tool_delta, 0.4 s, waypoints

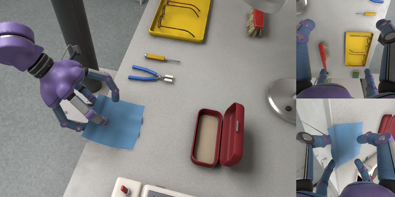R -135 588 384, 62 76 -17, 34 -46 -82, 89, tips 0 -55 178, 54 0 178, 0 54 178, -54 0 178. L 193 324 685, 0 100 0, -85 0 -53, 195, tips 0 110 179, 110 0 179, 0 -110 179, -110 0 179. Camera 622, 0 81 59, 100 0 0

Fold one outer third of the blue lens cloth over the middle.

R496495498502500499472t500513498i485500497m500484497r516500497 L500500500
